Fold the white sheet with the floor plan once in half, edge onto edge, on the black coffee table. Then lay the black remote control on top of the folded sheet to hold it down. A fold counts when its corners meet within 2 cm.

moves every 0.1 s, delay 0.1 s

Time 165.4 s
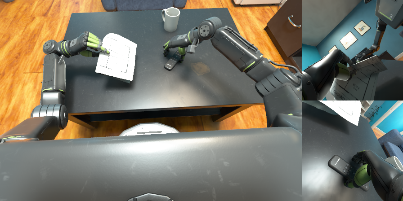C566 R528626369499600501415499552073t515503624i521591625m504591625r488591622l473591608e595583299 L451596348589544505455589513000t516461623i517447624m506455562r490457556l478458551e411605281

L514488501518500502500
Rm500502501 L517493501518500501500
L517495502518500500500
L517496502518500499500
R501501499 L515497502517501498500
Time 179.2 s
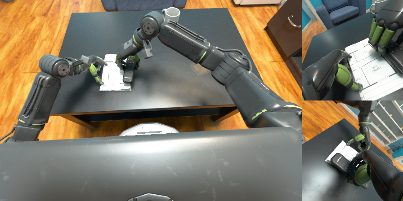C566 R473616345500600500400500496041t515517624i521574625m504572625r487570621l473588610e562582314 L439627345534594500499501400067t516509622i516397624m506457574r490460566l479461560e394606254

Li499506502
Lt499499501i499506502
Li499506501
hold
Lt499499500i499503500
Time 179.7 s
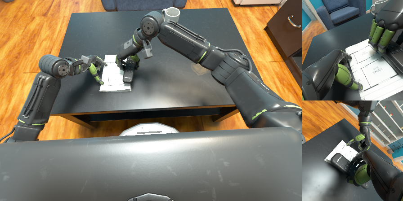C566 R473616345500600500400500496041t515517624i521574625m504572625r487570621l473588610e562582314 L439626345534594501499502400065t515509623i516402626m506457574r490460566l479461560e394606253

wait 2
Lt499498501
hold
Li499503501
Lt499500500
hold
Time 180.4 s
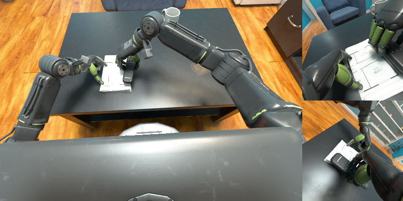C566 R473616345500600500400500496041t515517624i521574625m504572625r487570621l473588610e562582314 L439626345534594501499501400064t515508624i515402626m506457574r490460566l479461560e394606254

Lt500500499
hold
Lt500499500i500502500
Li500501500
hold
hold
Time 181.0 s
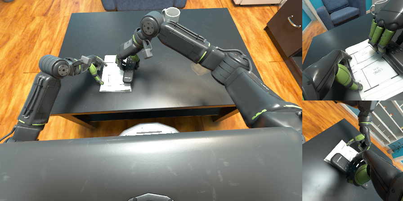C566 R473616345500600500400500496041t515517624i521574625m504572625r487570621l473588610e562582314 L439626345534594501499502400064t516509623i515402626m506457574r490460566l479461560e394607253

hold
hold
Li499501500
hold
Rt499522496r501497499
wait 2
Li500502500
hold
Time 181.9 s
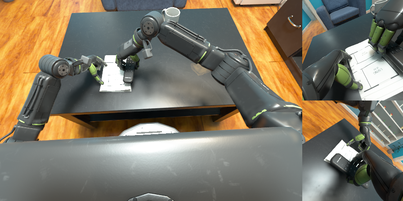C566 R473616345500600500400500496041t514517624i521573625m504572625r488571621l473588610e562582314 L439626345534594501499502400064t516508623i515402625m506457574r490460566l479461560e394606254

hold
Li499503501
Rt501522495m501494498
Li499504501
Li500504501
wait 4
Rt502522495
hold
hold
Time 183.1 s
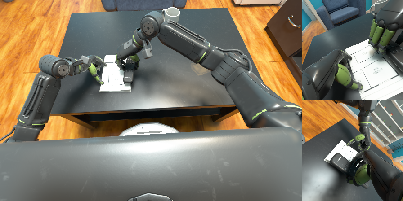C566 R473616345500600500400500496041t514517624i521573625m505572625r488571621l473588610e562582314 L439626345534594501499502400064t516508623i516403626m506457574r490460566l479461560e394607253

hold
Li499503500
hold
Li499502500
hold
Li500503501
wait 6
Rt502522496m500495499r500497500
hold
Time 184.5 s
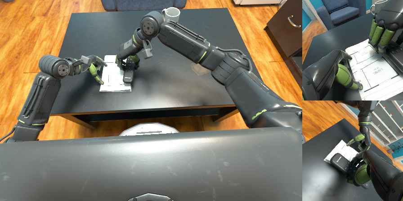C566 R473616345500600500400500496041t515517624i521573625m505572625r488570621l473588610e562582314 L439626345534594501499502400064t516508623i515403626m506457574r490460566l479461560e394607253

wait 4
Li500502500
hold
hold
hold
Li499503501
hold
hold
hold
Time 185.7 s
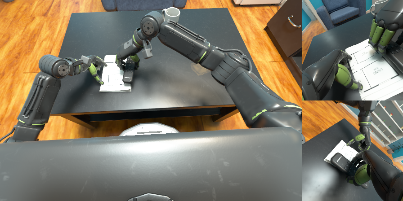C566 R473616345500600500400500496041t515517624i521574625m504572625r488570622l473588610e562582314 L439626345534594501499502400064t516508623i515403626m506457574r490460566l479461560e394607253

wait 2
Lt500500499
Li500502500
Lt500499500
Li500501500
Lt500499500
hold
Li500502501
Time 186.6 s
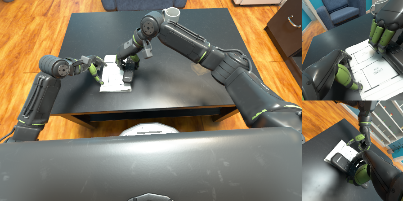C566 R473616345500600500400500496041t515517624i521574625m504572625r488570622l473588610e562582314 L439626345534594501499502400064t516508623i515402626m506457574r490460566l479461560e394607253

hold
hold
Lt501500500
R498499500t500522495i500488498m500494498r500496499 Lt500503501i500501500
R491500501 Lt499504501i499500500
R482501501501499500500 Li500499499
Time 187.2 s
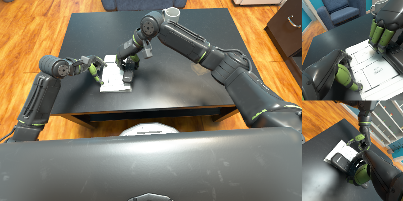C566 R473616345500600500400500496041t515517624i521574625m504572625r488570622l473588610e561582314 L439626345534594502499502400064t516509623i516403626m506457574r490460566l479461560e394607253

R473502501 Li499499499
R469504502 Li499498499
R474509501500500500500
R484512501 Lt499501500
R494512500 Li500499500
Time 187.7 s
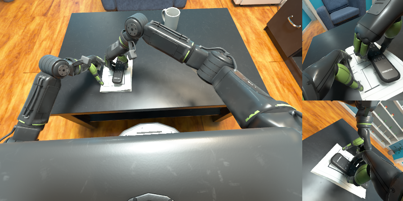C566 R460619346500600500400500496041t515517624i521574625m504572625r488570622l473588610e548581314 L439626345535594501499502400067t516512623i515402625m506457574r490460566l479461560e394607253

R499511500
R500508500
R500505500t502523495i500487497m500493498r500497499 Lt499501500i499500500
hold
hold
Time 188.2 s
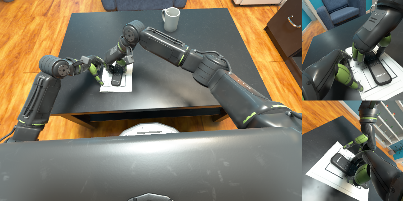C566 R458625346500600500400500496041t515517624i521574625m504572625r488570622l473588610e546584313 L439626345534594501499502400068t515512623i515402626m506457574r490460566l479461560e394607253

Lt499500500
hold
Li500499500
hold
Lt499500500
Li500499499
Li500498499
hold
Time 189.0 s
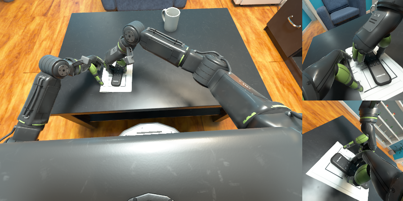C566 R458625346500600500400500496041t516517624i521574625m504572625r488570622l473588610e546584313 L439626345534594501499502400068t515513623i515402626m506457574r490460566l479461560e394607253

hold
hold
Lt499500500i499499500
Li499500500
hold
hold
Li500501500
Lt500499500
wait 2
Li500502500
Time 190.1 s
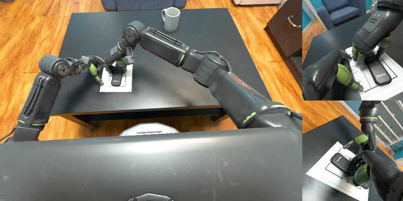C566 R458625346500600500400500496041t516517624i521574625m504572625r488570622l473588610e546584313 L439626345534594501499502400069t515513623i516401625m506457574r490460566l479461560e394607253

Li500503501
hold
Lt500498500i499504501
Lt500497501i499504501
hold
Lt500497501
hold
Lt500497500
Lt500497500
hold
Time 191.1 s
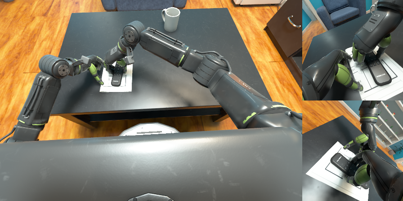C566 R458625346500600500400500496041t516517624i521574625m504572625r488570622l473588610e546584313 L439626345534594501499502400066t515510623i515402626m506457574r490460566l479461560e394607253

Li500503500
Li500502500
Rt500523495
hold
Li499503501
hold
Rt500516497i499491499m500495499r500498500 L500500499i499504501
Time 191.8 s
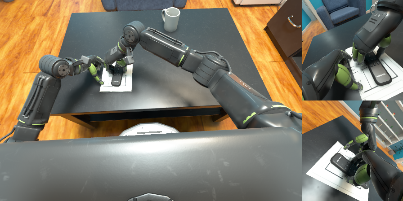C566 R458625346500600500400500496041t515517624i521574625m504572625r488570622l473588610e546584313 L439626345534594501499502400064t516509623i516402626m506457574r490460566l479461560e394607253

Rt500505500i500497500m500499500r500499500 L499498499
Rt500499500i500501500m500501500r500501500 L498494499t500501500i500503500
R501497499t500497500i500503500m500503500r500503500l500503499 L497488500t500503500
R501494499t500495500i500505500m500507500r500506500l500505498 L495482500t500504500i500495499
R501489500t500483500i500519500m500518500r500517500l500513494 L493480500i500490498
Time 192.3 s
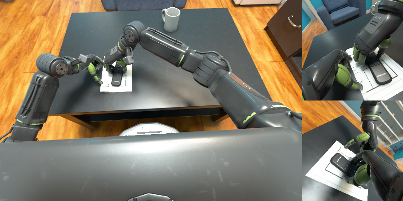C566 R458625346500600500400500496045t515515625i521575625m504574626r487571622l473589609e546584313 L438624345534594501499501400063t515510623i515406626m506457574r490460566l479461560e393606254

R501484500t500475499i500527499m500523501r500529500l500511495 L491479500i500490498
R503479500t500478498i500524498m500523500r500525501 L489478500
R506474500m500517499r500519499l499506497 L487476500
R513471500l499506497 L485474500
R520468500i500502500l499506497 L481473500
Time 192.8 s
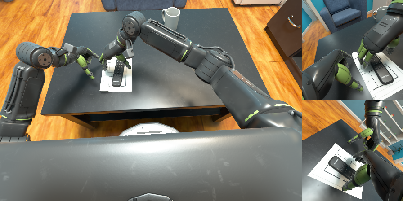C566 R459616346500600500400500496096t515489623i521604624m504602626r487603623l473599605e548580315 L432613345534594501499501400072t515512623i515395624m506457574r490460566l479461560e389601257

R526467500 L480473500
R530465500 L479471500
R532465500e525485504 L479471500
R531467500e524483504 L480473499
R524475499 L484479500
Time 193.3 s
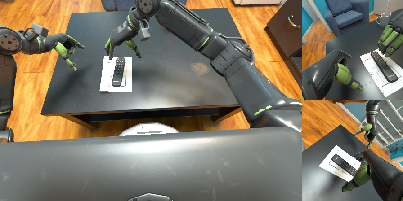C566 R473598346500600501400500496096t515488623i521606624m504606625r487606622l472604602e560574317 L421598345534594501499501400072t515512623i515395624m506457574r490460566l479461560e382593259

R515484499 L490486500
R507491500 L496493500
hold
hold
R501500499
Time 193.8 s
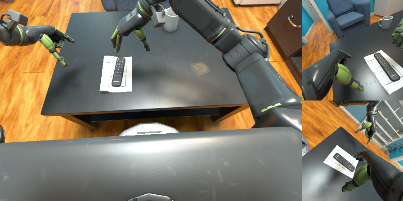C566 R480590346500600501400500496096t515488623i521606624m504606625r487606622l472604602e566570318 L416592345534594501499501400072t515512623i515395624m506457574r490460566l479461560e380589260

L501499499
hold
hold
hold
hold
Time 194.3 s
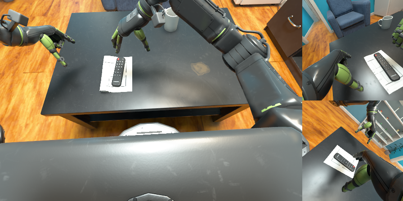C566 R480590346500600500400500495096t515488623i521606624m504606625r487606622l472604602e566570318 L416592345534594501499501400072t515512623i515395624m506457574r490460566l479461560e380589260

hold
hold
hold
hold
hold
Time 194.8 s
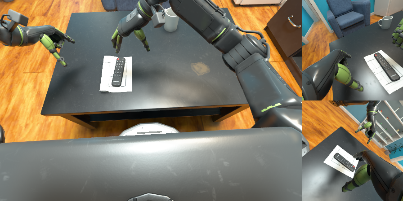C566 R480590346500600500400500495096t515488623i521606624m504606625r487606622l472604602e566570318 L416592345534594501499501400072t515512623i515395624m506457574r490460566l479461560e380589260

done
